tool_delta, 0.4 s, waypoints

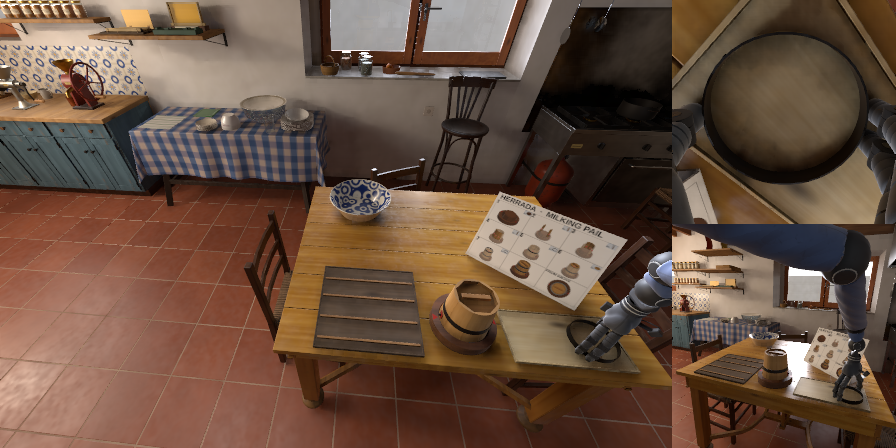R 860 906 443, 0 100 1, -78 0 -63, 138, tips 0 -80 178, 15 80 179, -15 80 179. Base. Camera 1730, 0 66 75, 100 1 0

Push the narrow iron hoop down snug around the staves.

R502500500500500500485t500514502i500489502m500489502 B500500500
